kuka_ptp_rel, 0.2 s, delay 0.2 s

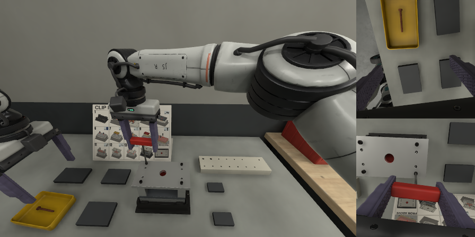R joints 118 -14 -107 54 -54 88 72, 461 116 235, 0 0 -100, 15 99 0, 75. L joints 102 77 -90 109 -83 101 -60, 394 397 177, 0 0 -100, 100 -4 0, 128. Torso joints 394. Base. Camera 160 -1 526, 86 -1 -51, -1 -100 0

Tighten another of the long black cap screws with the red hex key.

R: PTP_REL {A1 1.15, A2 -0.24, A3 -1.96, A4 0.26, A5 2.38, A6 -1.02, A7 21.99}
R: GRIP(65.5)
